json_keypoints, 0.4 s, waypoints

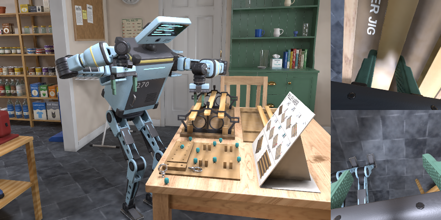R 402 -380 1007, 0 0 -100, 0 -100 0, 110. L 468 91 875, 0 0 -100, 81 59 0, 29. Base. Camera 1614 -1178 1250, -73 64 -23, 66 75 -2
{"right": {"points": [401.6, -379.8, 1126.7, 401.8, -314.9, 1006.7, 401.7, -444.9, 1006.7]}, "left": {"points": [467.4, 91.0, 995.0, 487.9, 105.1, 875.0, 447.9, 76.1, 874.9]}, "base": [0.0, 0.0, 0.000]}

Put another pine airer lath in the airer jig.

{"right": {"points": [401.5, -379.7, 1126.7, 401.7, -314.8, 1006.7, 401.7, -444.8, 1006.8]}, "left": {"points": [441.2, 126.0, 995.0, 450.4, 131.9, 875.1, 433.1, 119.4, 875.0]}, "base": [0.1, -0.1, 0.000]}
